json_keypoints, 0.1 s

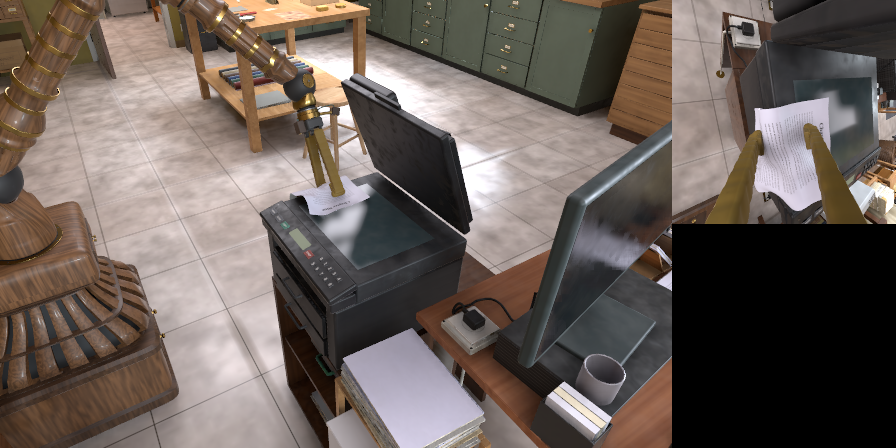R 872 -412 835, 0 -51 -86, 0 -86 51, 81. Camera 311 -1480 1585, 38 71 -59, 87 -49 -3
{"arm": {"points": [871.2, -350.6, 937.8, 871.4, -369.0, 809.0, 871.9, -455.3, 860.5]}}

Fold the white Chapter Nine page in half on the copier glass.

{"arm": {"points": [870.3, -350.3, 928.3, 869.7, -374.9, 802.5, 870.5, -452.0, 850.2]}}
